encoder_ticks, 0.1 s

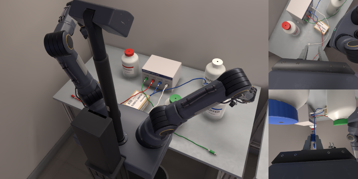R joints 48 32 9 95 41 81 43, 429 -300 263, 22 92 -34, -97 23 0, 15. L joints 56 -18 30 98 10 89 -92, 310 305 455, 13 -29 -95, -90 -43 0, 36. Torso joints 591. Base. Camera -481 -414 1176, 57 37 -73, 47 -88 -7
2600,2413,2153,3130,2520,2968,2540,15,2690,1839,2393,3166,2161,3065,1000,36,591,0,0,2048

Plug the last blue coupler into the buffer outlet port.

2645,2460,2137,3035,2511,3062,2540,0,2690,1839,2394,3166,2161,3065,1000,36,591,0,0,2048
